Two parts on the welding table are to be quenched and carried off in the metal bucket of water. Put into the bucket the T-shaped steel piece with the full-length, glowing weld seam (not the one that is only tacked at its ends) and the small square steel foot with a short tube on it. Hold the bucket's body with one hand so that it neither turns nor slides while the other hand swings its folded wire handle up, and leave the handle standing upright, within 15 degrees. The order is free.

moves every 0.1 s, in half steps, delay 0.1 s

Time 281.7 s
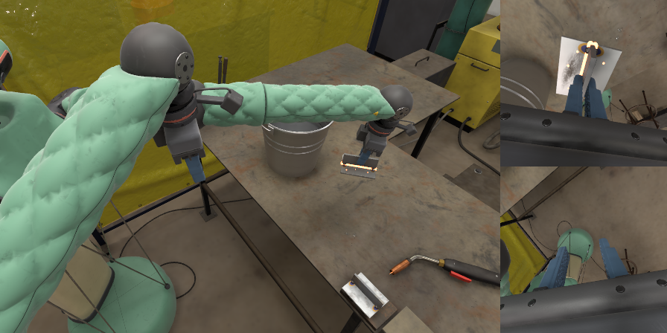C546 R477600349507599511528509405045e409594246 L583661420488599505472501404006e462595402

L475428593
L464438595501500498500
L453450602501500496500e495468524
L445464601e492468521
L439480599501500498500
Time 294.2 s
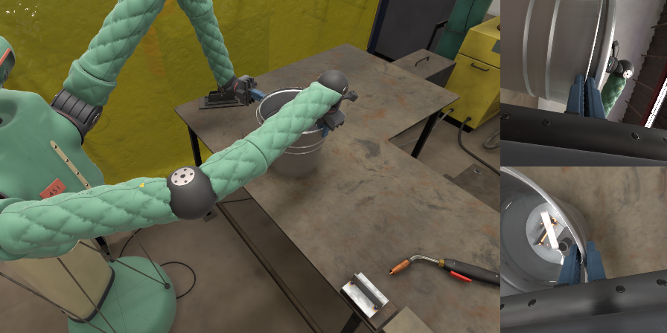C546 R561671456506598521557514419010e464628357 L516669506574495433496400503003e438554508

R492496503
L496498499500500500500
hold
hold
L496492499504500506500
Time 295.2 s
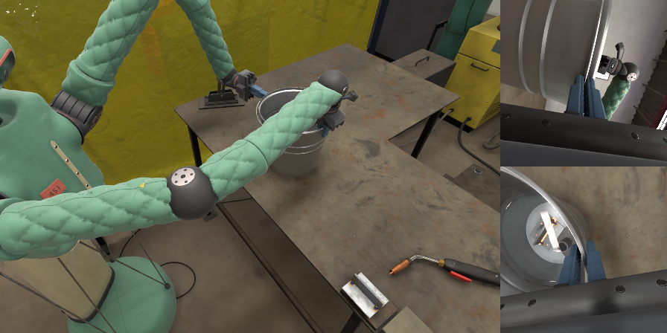C546 R561671456506598521557515419010e464628357 L516664506574508433506400495003e435546494

R493496502 L505450491517500517500e514484385
L509444486519500518500
L515442482518500520500e499488395
R492496503 L521438478517500522500e516504363
L529434468519498522500e515512360
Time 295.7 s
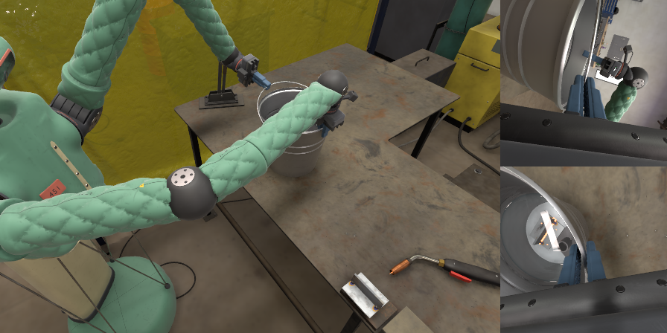C546 R561671456506598521557515419010e464628357 L518651503570531436523405479004e433540462

L538434461521498523500e506512376
R494496504 L545440455519498522500
L550448453517498522500
L553458452516498519500
L552468453514498518500
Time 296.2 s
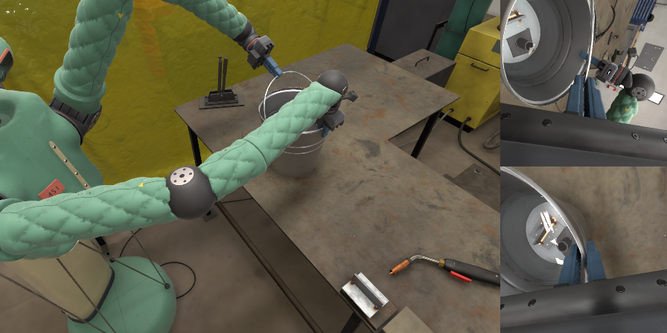C546 R561671456506598521557515419010e464628359 L529636493561555444540417462004e430541434

L549478456511498515500
L544486463510496512500
L535492470507496509500
R493496502 L528496476505496508500e522526481
L521498484504496506500e517516496
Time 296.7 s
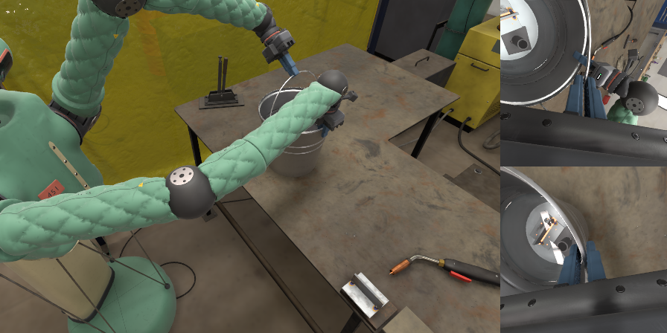C546 R561671456506598521557515419010e464628359 L539632483554568450549426453005e432546422

L514500490e512508507
L508500497e515508510
Le519512507
hold
hold
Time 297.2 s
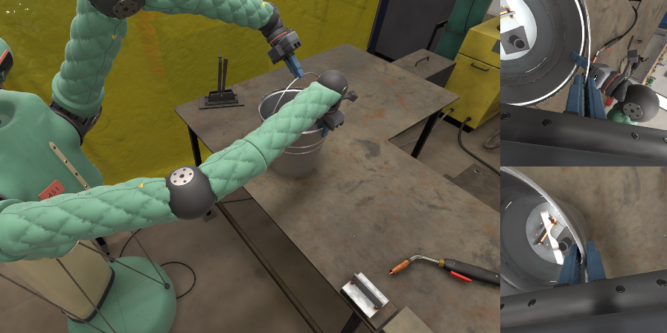C546 R561671456506598521557514419010e464628359 L542632480552570451550428452005e431545423

R494496498500500500500 L496496499500500500500
hold
hold
hold
hold
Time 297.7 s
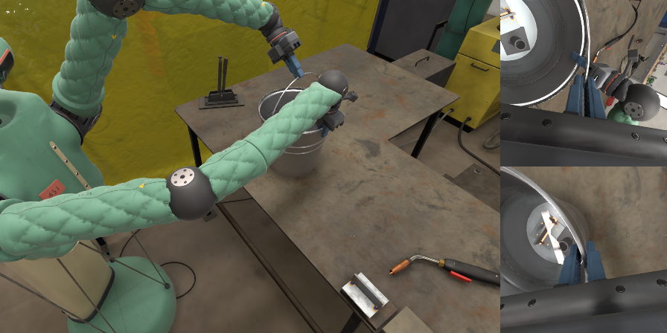C546 R561671456505597522556515419010e464629358 L542632481552570451550428451004e430545422

R495496496500500500500 L497496497500500500500
hold
hold
hold
R495496496500500500500 L497496497500500500500
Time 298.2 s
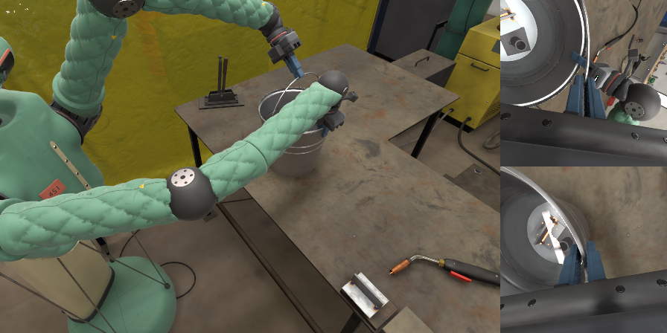C546 R561671456505597522556516419010e464629357 L542632480552570451549429450004e430545422

hold
hold
hold
R495496496500500500524 L495496496500500500521
hold
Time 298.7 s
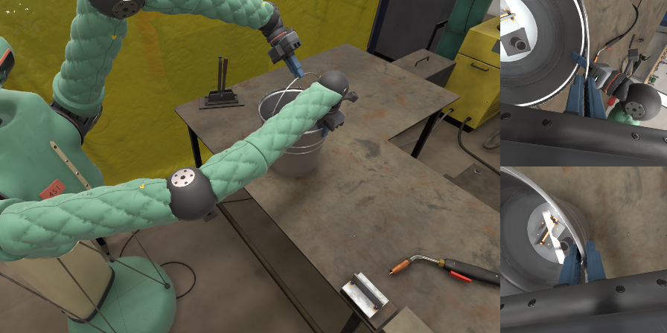C546 R561671456505597523556516419010e464629357 L542632480552570451549429450004e430545422

hold
hold
hold
hold
R496496499 L497496501498498499500
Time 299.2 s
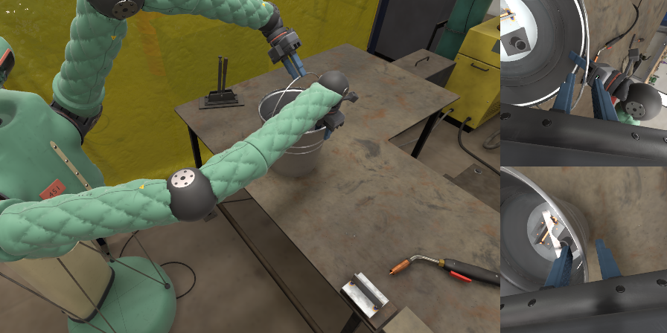C546 R561671455505597523556516419034e464629357 L542631480552570451549429449025e430545421

R496488499495500496500 L495490509497494501500
R496472500494500493500 L488480519497492503500
R493448495 L472464528
R490428486 L456450537
R493416480 L447444544
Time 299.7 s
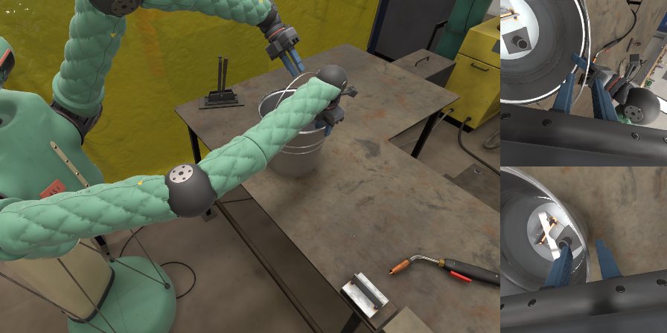C546 R561664455507598520556512418034e463623357 L538627485553570452552429453025e427542424

R498416478 L444446545
R501428481 L453458540
R501448485 L467468530e500492528
R499470491 L481482516
hold
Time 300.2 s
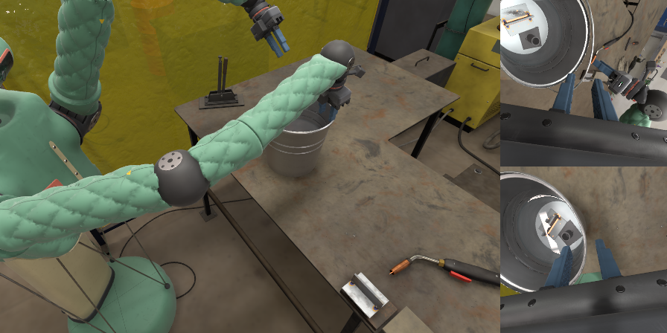C546 R561647451507598520556512418034e462616358 L528616495553570452552428453025e421537428

hold
hold
hold
hold
hold
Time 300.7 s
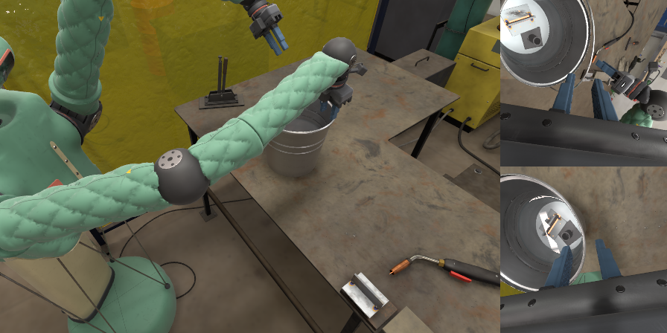C546 R561647451507598520556512418034e462615358 L527616495553570452552429453025e421536428

R493496495 L496496499
R492496493 L496494499
R493496491 L495494496
hold
hold
